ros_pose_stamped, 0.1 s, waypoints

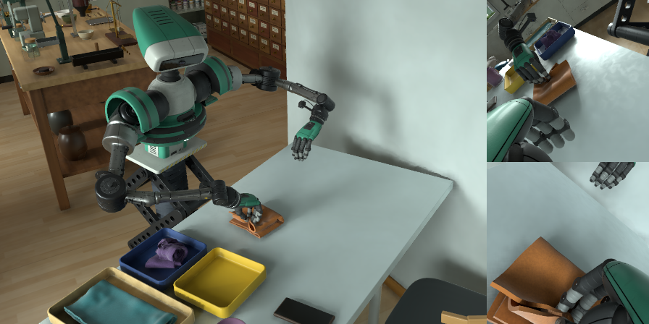R 430 -81 37, 2 15 -99, 13 98 16, 0, tips 17 43 122, 22 58 126, 3 55 124, -13 51 122, -27 53 109. L 421 293 117, -1 -14 -99, 13 98 -14, 44, tips 15 -18 124, 21 -76 125, 4 -76 125, -13 -77 122, -28 -79 109. Base. Camera 1377 -1274 1075, -55 69 -47, 80 60 -6
right_pose: {position: {x: 0.4299, y: -0.0805, z: 0.0365}, orientation: {x: 0.065, y: 0.995, z: 0.078, w: 0.006}}
right_gripper: {position: 0.0000}
right_thumb: {thumb_x: 0.0168, thumb_y: 0.0432, thumb_z: 0.1221}
right_index: {index_x: 0.0222, index_y: 0.0576, index_z: 0.1256}
right_middle: {middle_x: 0.0034, middle_y: 0.0550, middle_z: 0.1241}
right_ring: {ring_x: -0.0127, ring_y: 0.0505, ring_z: 0.1221}
right_little: {little_x: -0.0272, little_y: 0.0532, little_z: 0.1089}
left_pose: {position: {x: 0.4212, y: 0.2929, z: 0.1168}, orientation: {x: -0.067, y: -0.995, z: 0.068, w: 0.003}}
left_gripper: {position: 0.0437}
left_thumb: {thumb_x: 0.0153, thumb_y: -0.0176, thumb_z: 0.1243}
left_index: {index_x: 0.0211, index_y: -0.0763, index_z: 0.1255}
left_middle: {middle_x: 0.0039, middle_y: -0.0764, middle_z: 0.1253}
left_ring: {ring_x: -0.0125, ring_y: -0.0769, ring_z: 0.1217}
left_little: {little_x: -0.0275, little_y: -0.0788, little_z: 0.1093}
base: {forward: 0.0000, left: 0.0000, turn_left: 0.000}

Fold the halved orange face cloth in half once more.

right_pose: {position: {x: 0.4303, y: -0.0777, z: 0.0426}, orientation: {x: 0.070, y: 0.995, z: 0.072, w: 0.005}}
right_thumb: {thumb_x: 0.0188, thumb_y: 0.0639, thumb_z: 0.1121}
right_index: {index_x: 0.0196, index_y: 0.0406, index_z: 0.1194}
right_middle: {middle_x: 0.0040, middle_y: 0.0495, middle_z: 0.1213}
right_ring: {ring_x: -0.0127, ring_y: 0.0503, ring_z: 0.1221}
right_little: {little_x: -0.0272, little_y: 0.0533, little_z: 0.1089}
left_pose: {position: {x: 0.4210, y: 0.2928, z: 0.1171}, orientation: {x: -0.067, y: -0.995, z: 0.068, w: 0.003}}
left_gripper: {position: 0.0429}
left_thumb: {thumb_x: 0.0146, thumb_y: -0.0183, thumb_z: 0.1243}
left_index: {index_x: 0.0211, index_y: -0.0754, index_z: 0.1254}
left_ring: {ring_x: -0.0125, ring_y: -0.0761, ring_z: 0.1217}
left_little: {little_x: -0.0276, little_y: -0.0781, little_z: 0.1093}
base: {forward: 0.0002, left: 0.0000, turn_left: 0.000}
